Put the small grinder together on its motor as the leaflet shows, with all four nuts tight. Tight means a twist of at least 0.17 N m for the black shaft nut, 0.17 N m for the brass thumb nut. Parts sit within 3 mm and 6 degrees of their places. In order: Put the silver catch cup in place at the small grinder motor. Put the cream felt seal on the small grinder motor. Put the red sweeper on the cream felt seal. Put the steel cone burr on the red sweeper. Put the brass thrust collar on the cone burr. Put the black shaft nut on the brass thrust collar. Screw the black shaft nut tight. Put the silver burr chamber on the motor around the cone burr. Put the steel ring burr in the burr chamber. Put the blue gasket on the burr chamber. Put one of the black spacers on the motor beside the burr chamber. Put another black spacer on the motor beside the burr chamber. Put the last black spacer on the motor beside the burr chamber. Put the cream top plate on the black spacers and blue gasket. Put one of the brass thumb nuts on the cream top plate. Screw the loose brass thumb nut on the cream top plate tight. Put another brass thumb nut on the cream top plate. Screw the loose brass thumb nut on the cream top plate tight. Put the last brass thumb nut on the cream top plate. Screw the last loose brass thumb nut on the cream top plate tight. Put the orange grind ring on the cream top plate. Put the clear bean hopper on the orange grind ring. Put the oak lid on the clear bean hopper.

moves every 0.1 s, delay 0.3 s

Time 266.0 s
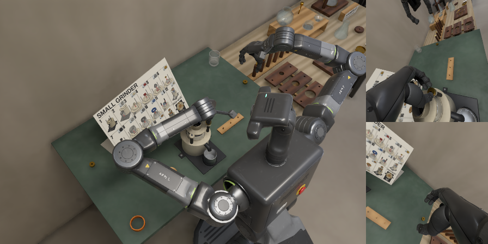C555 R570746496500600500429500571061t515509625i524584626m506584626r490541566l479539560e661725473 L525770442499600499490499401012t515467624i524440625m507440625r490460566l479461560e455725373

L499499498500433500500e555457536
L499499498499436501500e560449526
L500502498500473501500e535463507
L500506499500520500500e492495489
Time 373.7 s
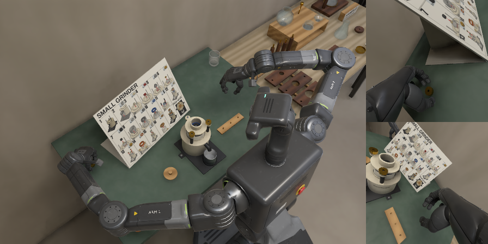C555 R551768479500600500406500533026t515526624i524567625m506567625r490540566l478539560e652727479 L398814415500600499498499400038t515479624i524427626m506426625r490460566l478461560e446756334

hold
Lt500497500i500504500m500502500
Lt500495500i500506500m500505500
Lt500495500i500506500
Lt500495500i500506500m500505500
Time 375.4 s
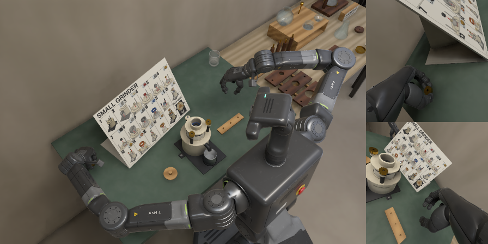C555 R551768479500600500406500533026t515526624i524567625m506567625r490540566l478539560e652727479 L398815415500600500499500400016t515469624i523440625m506437625r490460563l479461558e446757334

L505466501t501484495i498509497m499508497r500500497l500500498
L509452502500501500500
L513443504r500499498l500499498
L515439504e498475495
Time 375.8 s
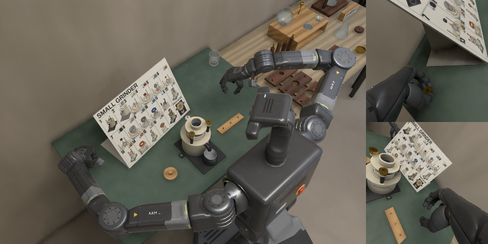C555 R551768479500600500406500533026t515526624i524567625m506567625r490540566l478539560e652727479 L399810415500600500499500400015t515469624i524441626m507437625r490460560l479461554e446756333

L515439504e499475497
L515439504r499499499l500499499e499476501
L517440505e499478504
L520440506e500477504
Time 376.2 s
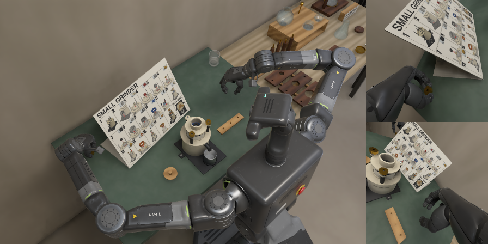C555 R551768479500600500406500533026t515526624i524567625m506567625r490540566l478539560e652727479 L403789417499600500498500400015t515469624i524441626m506437625r491460557l479460552e445748330

L528446509500501500500r500498499l500499499
L538456512
L548472515500502500500
L555486518
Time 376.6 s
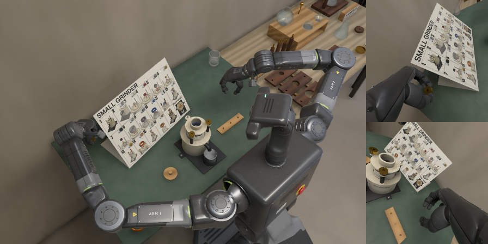C555 R551768479500600500406500533026t515526624i524567625m506567625r490540566l478539560e652727479 L409769418500600500499500400015t515469624i524441626m506437625r490459557l478459551e445739330

L559498519
L560503519500501499500
L560503519500502499500e500495508
L559503519
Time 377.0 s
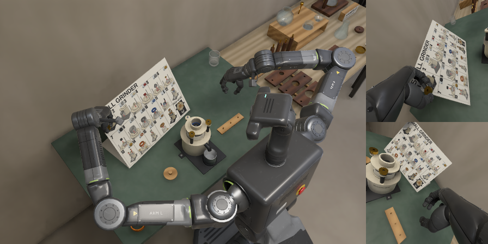C555 R551768479500600500406500533026t515526624i524567625m506567625r490540566l478539560e652727479 L428757425499600500497500400015t515469624i524441626m506437625r490457556l478458551e445735331

L560503519500502500500
L560504519
L560503519500502500500
L560503519e502492528
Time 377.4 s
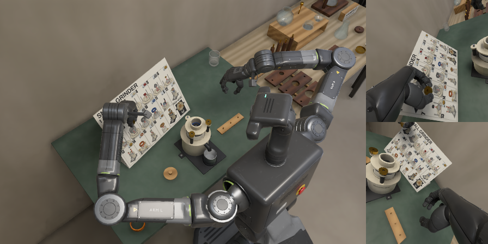C555 R551768479500600500406500533026t515526624i524567625m506567625r490540566l478539560e652727479 L448758432500600500495500400015t515469624i524441626m506437625r490457556l478458551e445734334

L559503519e504490532
L559503519500501499500e506491536
L559502519500502499500e508491538
L558503518500502500500
